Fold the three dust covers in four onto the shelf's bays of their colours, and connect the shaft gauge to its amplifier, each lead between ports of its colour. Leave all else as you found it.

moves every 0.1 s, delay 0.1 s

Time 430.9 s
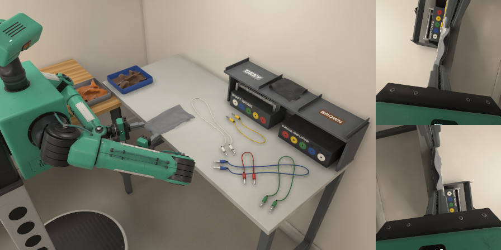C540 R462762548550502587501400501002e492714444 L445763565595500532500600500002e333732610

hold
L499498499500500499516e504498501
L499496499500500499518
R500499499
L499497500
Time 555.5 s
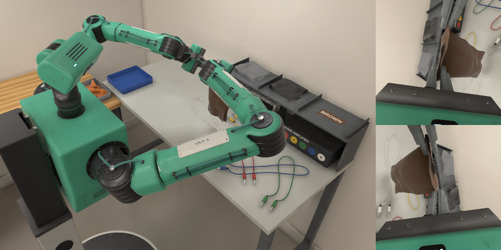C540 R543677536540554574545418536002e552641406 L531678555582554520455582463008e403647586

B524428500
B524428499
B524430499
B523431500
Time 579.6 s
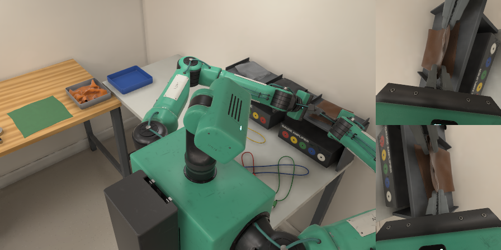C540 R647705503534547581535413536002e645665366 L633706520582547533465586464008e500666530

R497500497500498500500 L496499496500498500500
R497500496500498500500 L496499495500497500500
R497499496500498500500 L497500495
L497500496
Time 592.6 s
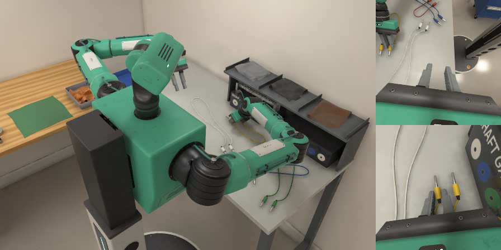C540 R554761574469581550579493561016e591699456 L493710564530581449414500449029e384671580

hold
hold
R500500499 L500499499
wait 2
R499497497
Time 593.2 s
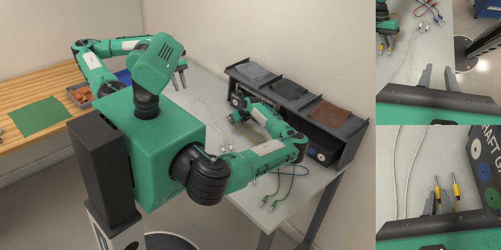C540 R554761574468581550579493561012e590699456 L493710564530581449414500449029e384671580

R498493495501501500500
R496486492501502500500
R496482488500504500500
R498481485500507501500
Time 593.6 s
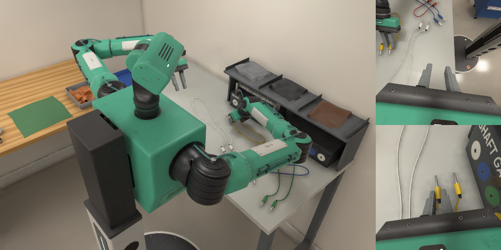C540 R553758572470581551580493559012e592697454 L493710564530581449414499449029e384671580

R500482482500511501500
R502484478500514501500e514480484
R503486475499516501500e513480484
R505487475499517502500e512484483
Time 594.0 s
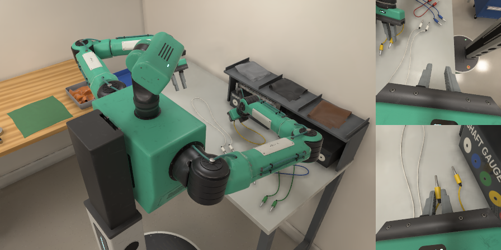C540 R553751564478580555589494545012e598689448 L493710564530581449414500449029e384671580

R506488475499518502500
R507489474499518501500
R510491474499518501500
R514494476499518501500
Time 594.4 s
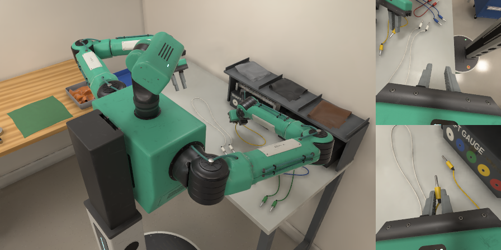C540 R556747554491580559598496520012e603684441 L493710564530581449414500449029e384671580

R518497477500518501500
R520499477500517501500
R521499476500518501500e506502483
R522499476500518501500e505502484
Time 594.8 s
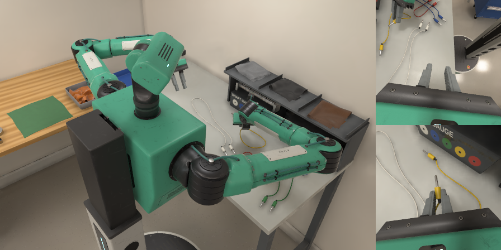C540 R564746544505580559600498494012e606685432 L493710564530581449414500449029e384671580

R522500476500518500500e505502484
R522500476499517500500
R521500476499517501500
R522500477500518501500
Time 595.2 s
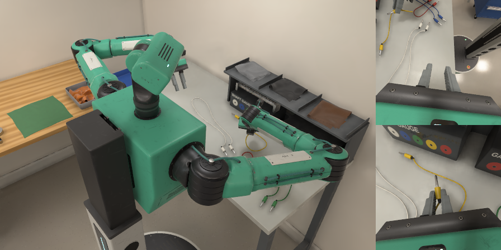C540 R573745535519581556595499469012e609685425 L493710564530581449414500449029e384671580

R523501477500518500500
R525502477500516500500
R527505478500515500500e503502484
R528507479500514500500e502501487
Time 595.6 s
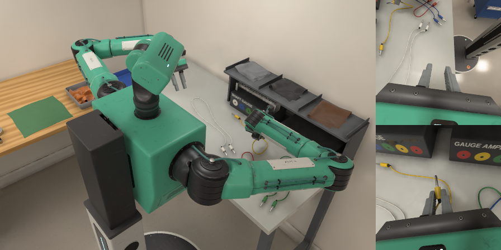C540 R584746526531581550584500446012e610688418 L493710564530581449414500449029e384671580

R530508480500513500500
R530508480500513500500
R530508480500513500500
R527506484500512499500
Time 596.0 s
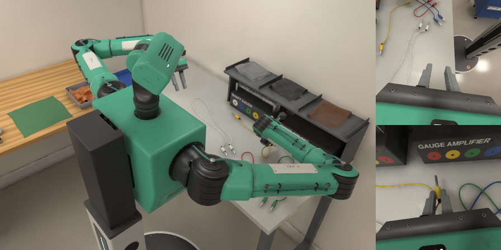C540 R596750518540581543572501431012e611689411 L493710564530581449414500449029e384671580

R524505489499509499500e501500494
R519503496500506500500e500499500
R515501502e500499501
R510500504500501500500
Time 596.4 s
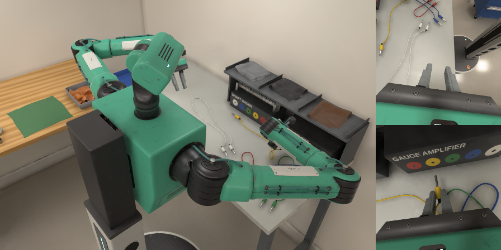C540 R606752515545581538564500423012e612690407 L493710564530581449414500449029e384671580

R506499503
R502499502
R500499500
hold
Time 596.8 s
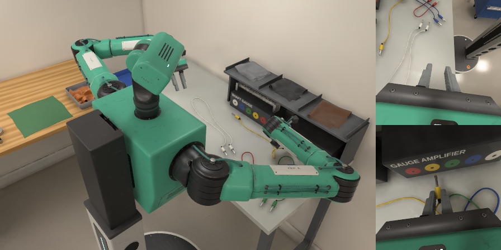C540 R608752517545581537563500423012e611690408 L493710564530581449414500449029e384671580

hold
R502499504
R505499508
R506499508
R506499505
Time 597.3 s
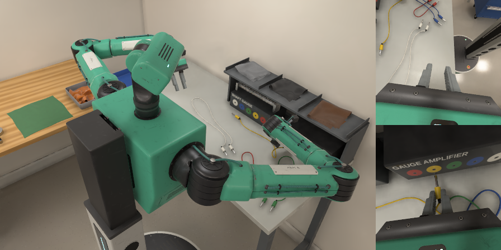C540 R609752519545581537563500423012e611690410 L493710564530581449414500449029e384671580

R505499502
R503499501
hold
hold
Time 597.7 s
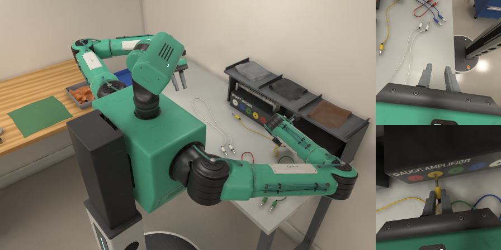C540 R611752521545581537563500423012e611690411 L493710564530581449414500449029e384671580

hold
R501500499
R503500501
R504499502
R504499502
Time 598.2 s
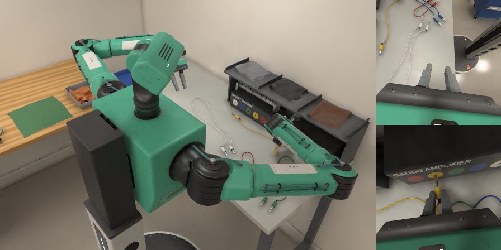C540 R612753521545581537564500423012e611690412 L493710564530581449414500449029e384671580

hold
R500499499
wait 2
R501498500
R503498501
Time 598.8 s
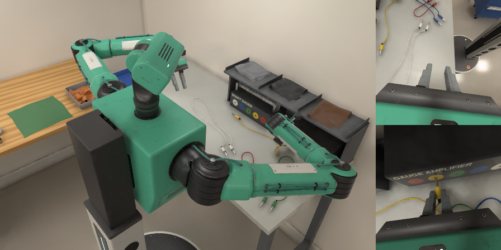C540 R613752522545581537564500423012e611690412 L493710564530581449414500449029e384671580

R504498502
R505498503
R506498503
R506498504
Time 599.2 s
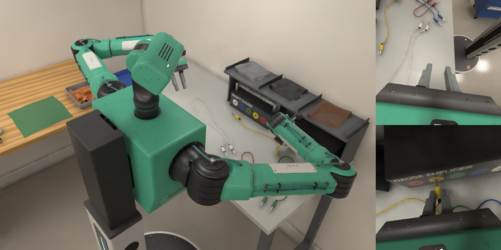C540 R614752523545581537563500423012e611690413 L493710564530581449414500449029e384671580

R504499502
hold
hold
R503499501
hold
